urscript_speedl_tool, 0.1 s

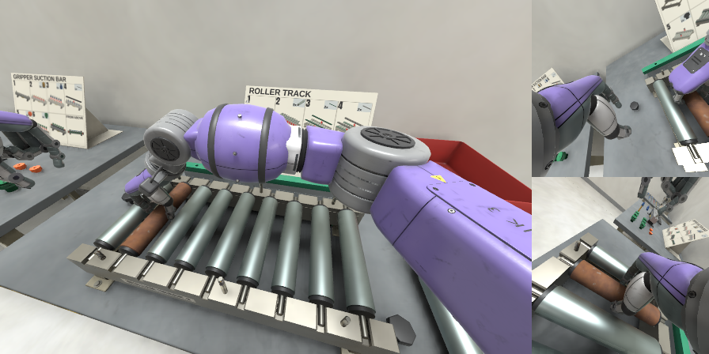R -245 322 267, 0 100 0, -98 0 22, 20, tips 15 22 124, 14 69 125, 7 44 65, -10 41 57. L -404 192 256, 0 100 0, 0 0 -100, 26, tips 15 -18 124, 15 -76 125, 7 -43 74, -10 -40 66. Base. Head 0 39. Camera 1204, 0 63 78, 100 0 0

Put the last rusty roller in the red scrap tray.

speedl(in_tool([-0.001, -0.002, -0.043, 0.00, 0.00, 0.00]), a=5) # right
rq_move(241) # right
set_thumb([0.000, 0.000, 0.000]) # right
set_index([0.000, 0.000, 0.000]) # right
set_middle([0.000, 0.000, 0.000]) # right
set_ring([0.000, 0.000, 0.000]) # right
speedl(in_tool([0.000, 0.000, 0.000, 0.00, 0.00, 0.00]), a=5) # left
rq_move(185) # left
set_thumb([0.000, 0.000, 0.000]) # left
set_index([0.000, 0.000, 0.000]) # left
set_middle([0.000, 0.000, 0.000]) # left
set_ring([0.000, 0.000, 0.000]) # left
set_base([0.000, 0.000, 0.00])
set_head([0.00, 0.00])
